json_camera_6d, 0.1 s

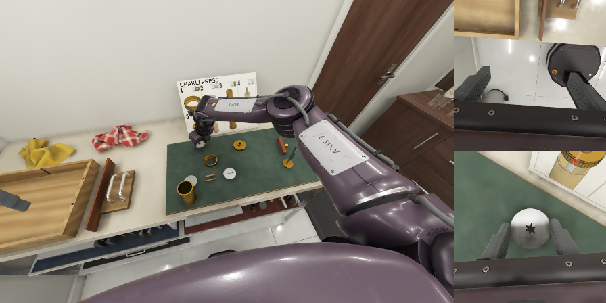R -143 -48 776, -28 38 88, 68 -57 46, 55. L -519 130 331, 0 63 78, 98 -16 13, 110. Base. Head -12 51. Camera 633, 0 -63 -78
{"right": {"position": [-0.143, -0.048, 0.776], "rotation": [-0.681, -0.726, 0.097, 0.676, -0.573, 0.463], "gripper": 0.055}, "left": {"position": [-0.519, 0.130, 0.331], "rotation": [-0.207, -0.761, 0.615, 0.978, -0.162, 0.129], "gripper": 0.110}, "base": [0.000, 0.000, 0.000], "head": [-0.208, 0.889]}

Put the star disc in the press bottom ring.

{"right": {"position": [-0.123, -0.038, 0.740], "rotation": [-0.705, -0.685, 0.182, 0.676, -0.572, 0.464], "gripper": 0.046}, "left": {"position": [-0.518, 0.130, 0.330], "rotation": [-0.207, -0.762, 0.613, 0.978, -0.161, 0.131], "gripper": 0.110}, "base": [0.000, 0.000, 0.000], "head": [-0.205, 0.889]}
